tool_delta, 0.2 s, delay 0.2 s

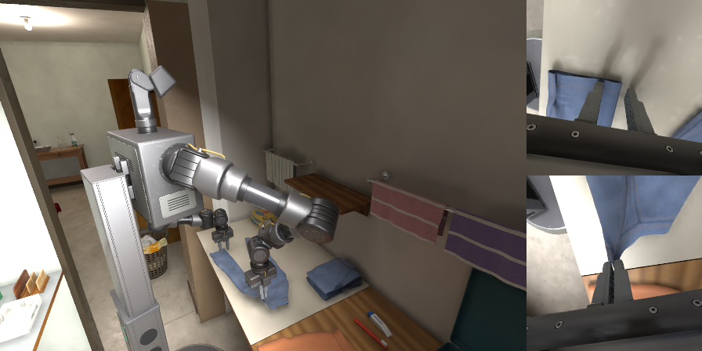R -37 747 781, 3 100 4, 85 -5 52, 3. L -263 858 1249, -2 100 7, 86 -2 50, 31. Base. Camera 874, -2 33 94, 100 5 0

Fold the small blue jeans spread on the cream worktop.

R500500500500500500502 L500499502500500500503 B500500500
